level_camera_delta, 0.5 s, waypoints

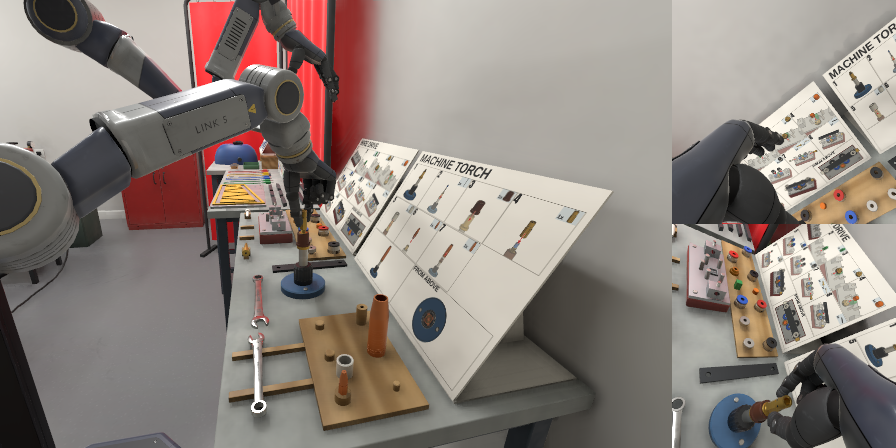R -55 178 570, 0 100 0, 42 0 91, 7, tips 15 31 124, 16 62 126, 7 44 70, -10 41 62, -21 41 56. L -64 -53 818, 0 100 0, -97 0 -23, 96, tips 15 12 123, 21 -106 124, 4 -106 125, -13 -107 122, -28 -104 102. Base. Camera 328, 1 32 95, 100 -4 0

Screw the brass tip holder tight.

R500500500500502500493t493512500i508489499m500500499r500500500l500500499 L500500501 B500500500
